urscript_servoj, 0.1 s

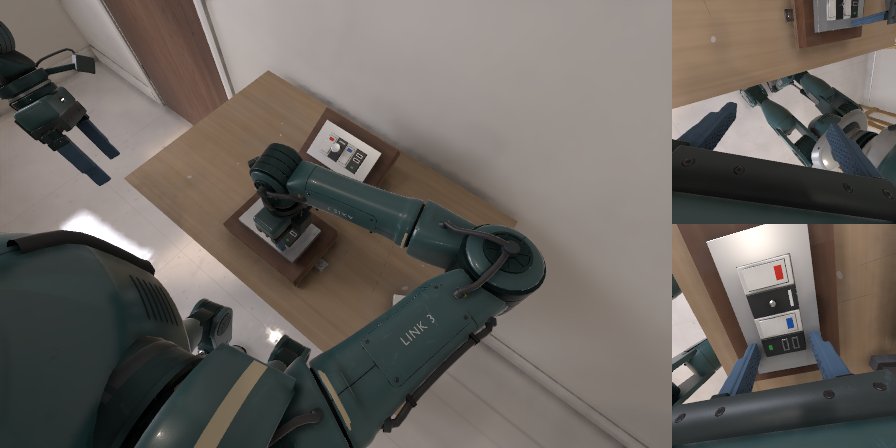R joints 85 35 -95 122 -98 85 11, 349 -93 70, 0 0 -100, 97 -25 0, 60. L joints 84 84 -76 131 -59 82 -170, 290 229 189, -14 -48 -87, -57 -68 47, 110. Torso joints 396. Base. Camera 139 -267 647, 41 16 -90, 40 -92 2
servoj([1.4812, 0.6131, -1.6639, 2.1215, -1.7080, 1.4823, 0.1997]) # right
rq_move(115) # right
servoj([1.4691, 1.4574, -1.3179, 2.2833, -1.0319, 1.4242, -2.9703]) # left
rq_move(0) # left
set_torso([0.396])
set_base([0.000, 0.000, 0.0000])

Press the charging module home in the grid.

servoj([1.4779, 0.6141, -1.6667, 2.1180, -1.7118, 1.4804, 0.1961]) # right
